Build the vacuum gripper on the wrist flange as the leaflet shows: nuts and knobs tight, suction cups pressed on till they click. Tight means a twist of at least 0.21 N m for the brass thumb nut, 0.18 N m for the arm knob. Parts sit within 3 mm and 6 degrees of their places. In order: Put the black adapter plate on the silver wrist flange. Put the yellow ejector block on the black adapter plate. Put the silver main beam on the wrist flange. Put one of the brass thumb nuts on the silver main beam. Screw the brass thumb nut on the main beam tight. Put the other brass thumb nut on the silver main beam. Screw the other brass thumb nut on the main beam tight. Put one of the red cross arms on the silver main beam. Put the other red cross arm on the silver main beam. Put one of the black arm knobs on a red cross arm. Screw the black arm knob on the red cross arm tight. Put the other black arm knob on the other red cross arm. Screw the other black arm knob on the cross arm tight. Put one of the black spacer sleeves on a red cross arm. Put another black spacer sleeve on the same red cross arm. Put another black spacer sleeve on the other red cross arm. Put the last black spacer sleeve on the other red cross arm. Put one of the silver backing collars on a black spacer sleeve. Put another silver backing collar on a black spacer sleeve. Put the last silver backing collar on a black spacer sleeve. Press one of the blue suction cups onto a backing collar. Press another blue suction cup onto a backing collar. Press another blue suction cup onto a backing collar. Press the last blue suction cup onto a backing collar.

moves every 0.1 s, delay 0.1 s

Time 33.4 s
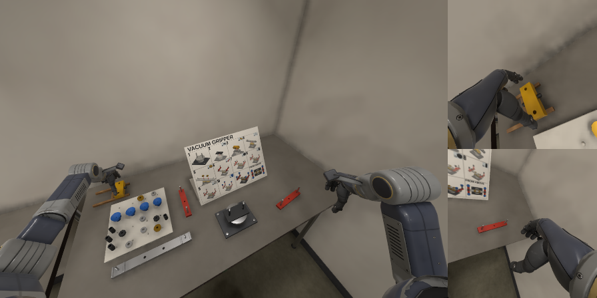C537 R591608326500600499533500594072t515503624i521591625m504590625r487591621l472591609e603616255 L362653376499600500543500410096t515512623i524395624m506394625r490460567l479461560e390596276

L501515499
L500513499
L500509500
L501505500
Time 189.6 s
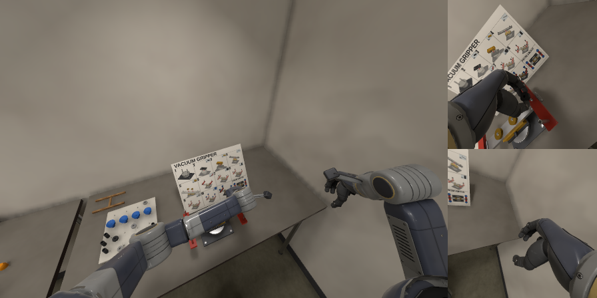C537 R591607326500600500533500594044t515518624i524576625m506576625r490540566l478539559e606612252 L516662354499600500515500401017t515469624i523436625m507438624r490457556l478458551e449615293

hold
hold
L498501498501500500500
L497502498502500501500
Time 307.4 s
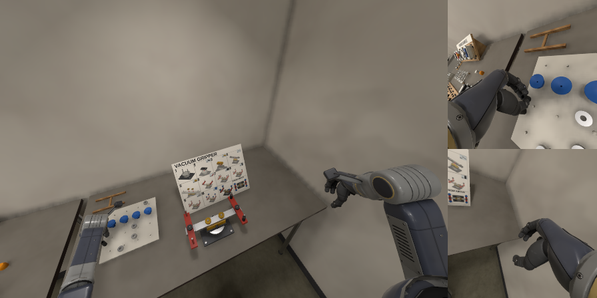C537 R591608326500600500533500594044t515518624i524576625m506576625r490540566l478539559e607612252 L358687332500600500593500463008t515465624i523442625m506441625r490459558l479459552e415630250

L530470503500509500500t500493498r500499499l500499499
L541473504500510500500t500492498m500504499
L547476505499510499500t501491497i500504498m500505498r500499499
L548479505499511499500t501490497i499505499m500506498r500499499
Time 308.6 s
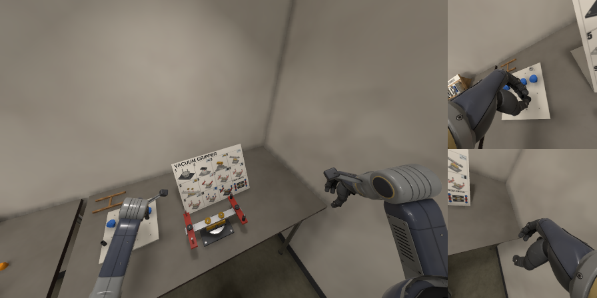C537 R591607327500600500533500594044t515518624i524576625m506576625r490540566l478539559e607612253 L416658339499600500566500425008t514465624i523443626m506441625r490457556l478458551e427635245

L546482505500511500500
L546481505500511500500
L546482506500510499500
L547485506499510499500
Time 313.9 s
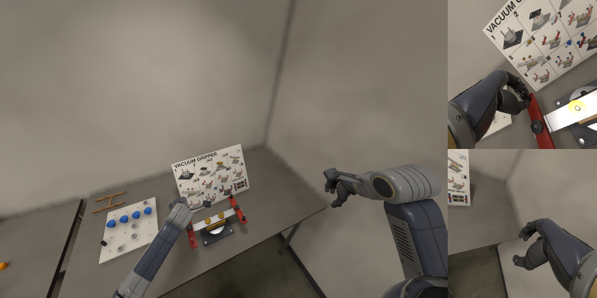C537 R591608327500600500533500594044t515518624i524576625m506576625r490540566l478539559e607612253 L455666345498600506540507408011t515467625i524441626m507440625r490457556l478458551e429635249

Li500491500m500493500r500502504l500500503
Lr500501503l500501504
Lr500501506l501503504
Ll501502505
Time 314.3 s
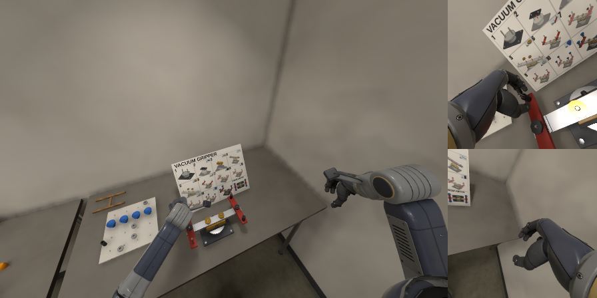C537 R591608327500600500533500594044t515518624i524576625m506576625r490540566l478539559e607612253 L455666345498600506540507408027t515474625i524431626m507432625r490459559l478459554e429635249

Lr500501504
Lr500500502
L499495499r500500502l500500501
L499488499
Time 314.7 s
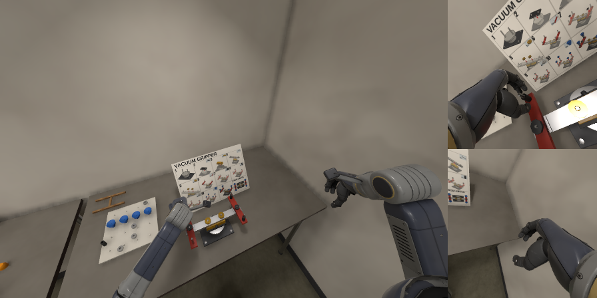C537 R591608327500600500533500594044t515518624i524576625m506576625r490540566l478539559e607612253 L455666345498600506540507408029t515475625i524431626m507432625r490460565l479461559e429635249

L499478499
L498468499
L486470497
L468482492499500500500e495500491
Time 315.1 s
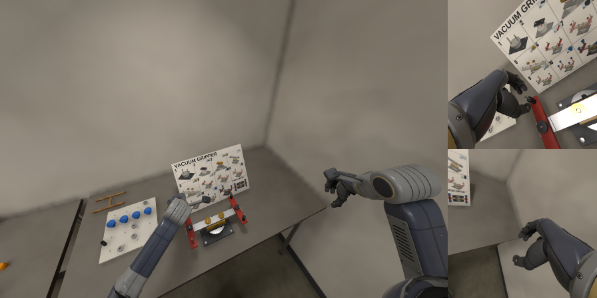C537 R591608327500600500533500594044t515518624i524576625m506576625r490540566l478539559e607612253 L455657345498600506540507409029t515475625i524431626m507432625r490460566l479461559e427634253

L455495488e502504477
L451505486499500500500
L451511486
L453512488499500500500
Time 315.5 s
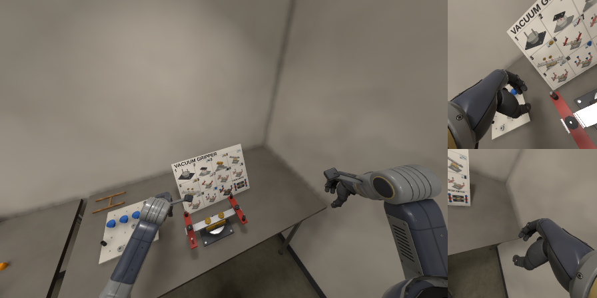C537 R591608326500600500533500594044t515518624i524576625m506576625r490540566l478539559e607612252 L438653341498600505540505408029t515475625i524431626m507432625r490460566l479461559e429635244

L454512488
L454513488499500500500
L453513489
L452512489499500500500
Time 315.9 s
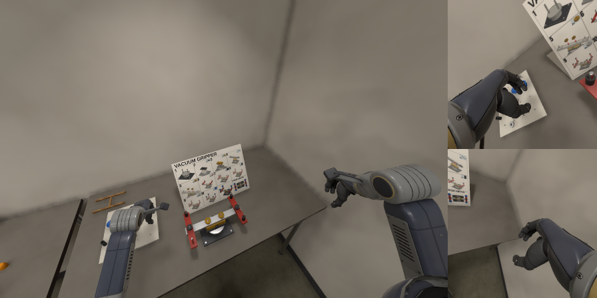C537 R591608327500600500533500594044t515518624i524576625m506576625r490540566l478539559e607612253 L417659336498600503540504408029t515475625i524431626m507432625r490460566l479461559e436637237

L451511489e486498498
L453510489
L454511488499500500500
L454513488
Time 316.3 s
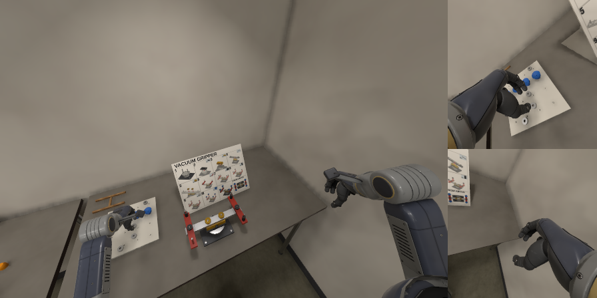C537 R591607327500600500533500594044t515518624i524576625m506576625r490540566l478539559e607612253 L397664332499600502540503408029t515475625i524431626m507432625r490460566l479461559e432636236

L453513488
L453514488e475493498
L455515489499500500500
L458517489
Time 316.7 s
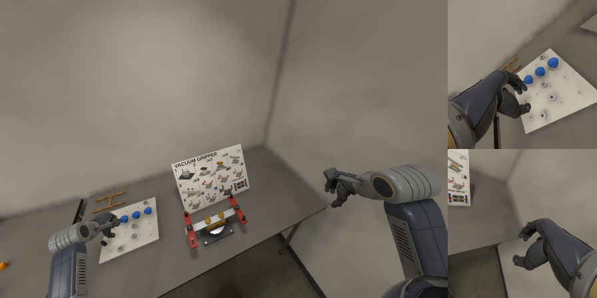C537 R591607327500600500533500594044t515518624i524576625m506576625r490540566l478539559e607612253 L376670327499600501539502408029t515475625i524431626m507432625r490460566l479461559e423634236

L466519491
L475520493500499500500
L485519495
L493516496500500500500
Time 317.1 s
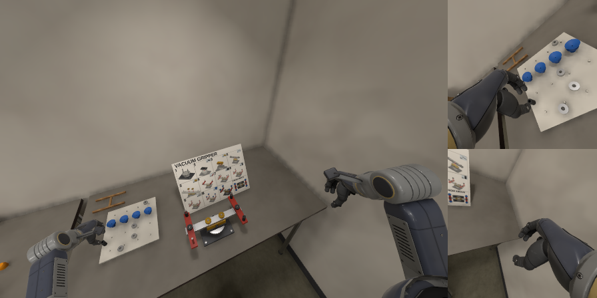C537 R591607327500600500533500594044t515518624i524576625m506576625r490540566l478539559e607612253 L361679323500600500540500408029t515475625i524431626m507432625r490460566l479461559e415631236

L498511498
L500504499
hold
hold
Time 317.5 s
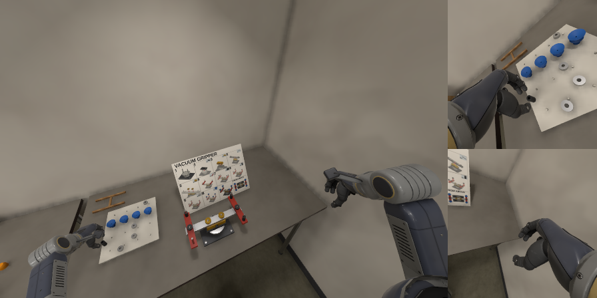C537 R591607327500600500533500594044t515518624i524576625m506576625r490540566l478539559e607612253 L359684323500600500540500408029t515475625i524431626m507432625r490460566l479461559e414630237

hold
hold
L501499500
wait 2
L501500499
hold
L500500499
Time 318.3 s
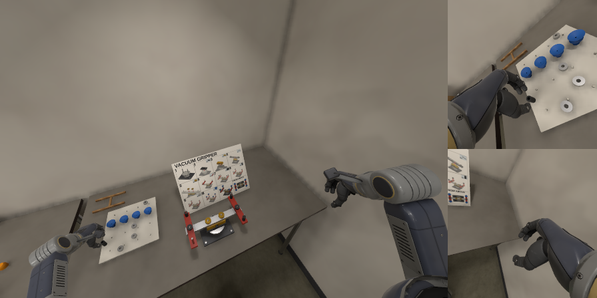C537 R591607327500600500533500594044t515518624i524576625m506576625r490540566l478539559e607612253 L359684323500600500540500408029t515475625i524431626m507432625r490460566l479461559e415631237

L500504499
L500510500
L500512500
L499511499
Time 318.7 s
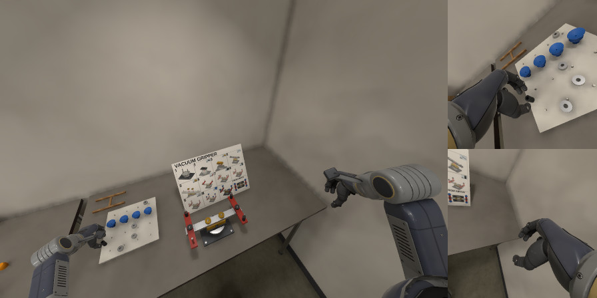C537 R591607327500600500533500594044t515518624i524576625m506576625r490540566l478539559e607612253 L359686323500600500540500408029t515475625i524431626m507432625r490460566l479461559e415631237

L499508499
L500506500
hold
hold
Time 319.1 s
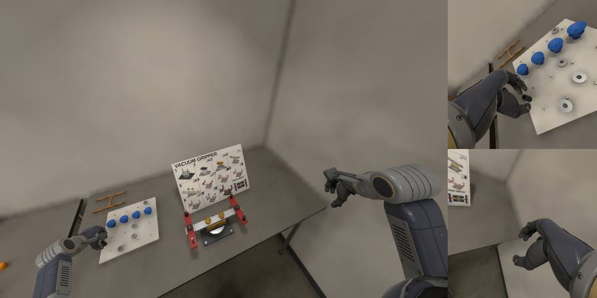C537 R591607327500600500533500594044t515518624i524576625m506576625r490540566l478539559e607612253 L359690323500600500540500408029t515475625i524431626m507432625r490460566l479461559e415631238

hold
Lt500494500i499506500m500505500
hold
Lt500494500i500506500m500505500
Lt500494500i500506500m500505500
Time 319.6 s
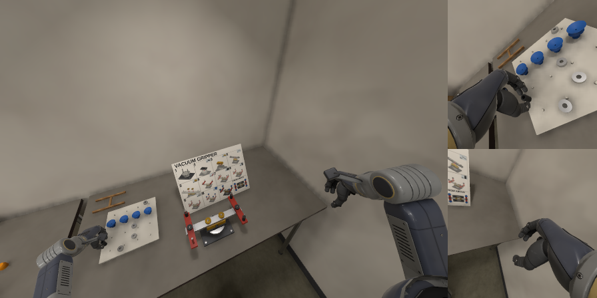C537 R591607327500600500533500594044t515518624i524576625m506576625r490540566l478539559e607612253 L359690323500600500540500408020t515471625i524435626m507435625r490460566l479461559e415631238

Lt500495500i500506500m500505500
Lt500495499i500506499m500505500
Lt500498499i500502499m499501500
Lt501493498i499502499m499502499r500500499
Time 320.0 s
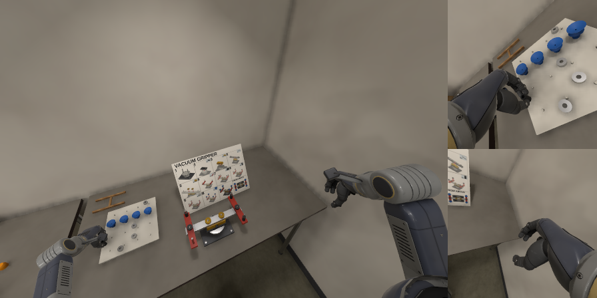C537 R591607327500600500533500594044t515518624i524576625m506576625r490540566l478539559e607612253 L359690323500600500540500408010t515466625i524442626m507440626r490460566l479461559e415631238

Lt501489497i499503499m499503498r500500497l501500498
Lt501488496i499505498m500505497
Lt501491497m500504498r500500497l501499497
Lr500500497
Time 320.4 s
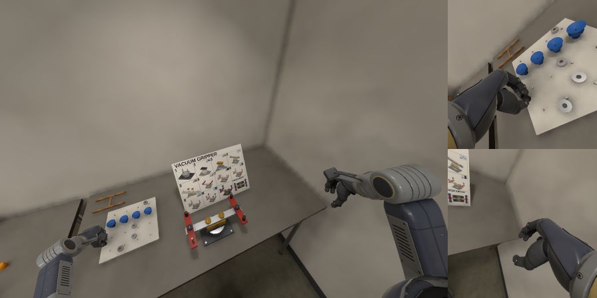C537 R591607327500600500533500594044t515518624i524576625m506576625r490540566l478539559e607612253 L359690323500600500540500408007t515464624i524442625m506441625r490460564l479461558e415631238

Lr500500497l500500498
Li499505499r500500497l500500498
hold
Lt501491497r500499497l500499498
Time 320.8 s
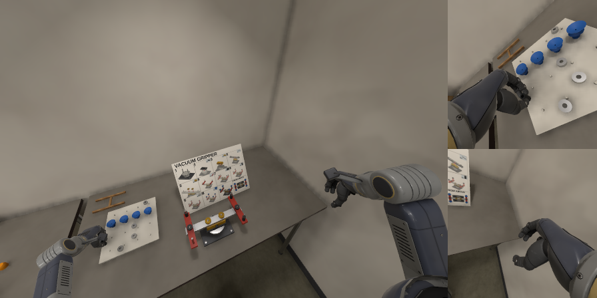C537 R591607327500600500533500594044t515518624i524576625m506576625r490540566l478539559e607612253 L359690323500600500540500408007t515464624i524442625m506441625r490460560l479460555e415631238

Le504501504
Le508503508
L500500499i499506498m500505498r499499498l500499498e509504509
Lt501490497e509504508
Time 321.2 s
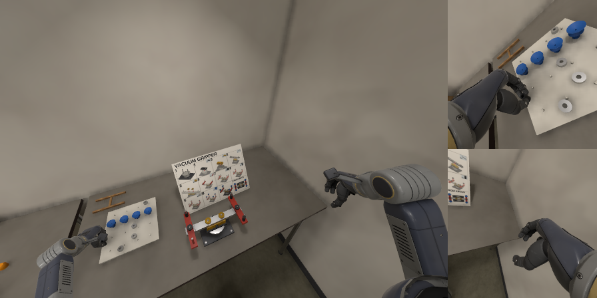C537 R591608327500600500533500594044t515518624i524576625m506576625r490540566l478539559e607612253 L359691323500600500540500408007t515464624i524442626m506441625r490459558l479459553e417631240

L500497499r500499499
L501490498r500498499e505502503
L505482497
L516475498
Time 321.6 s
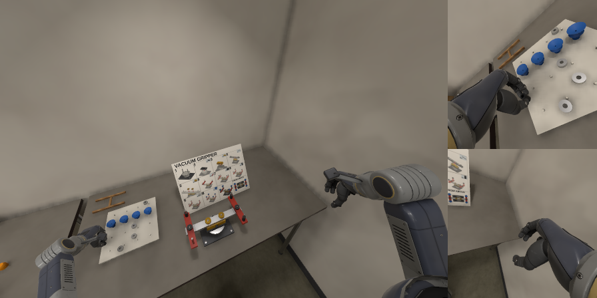C537 R591607327500600500533500594044t515518624i524576625m506576625r490540566l478539559e607612253 L359689323500600500540500408007t514464624i524442625m506441625r490458556l478458551e420633242

L527471497
L537473495
L543477495
L547480496
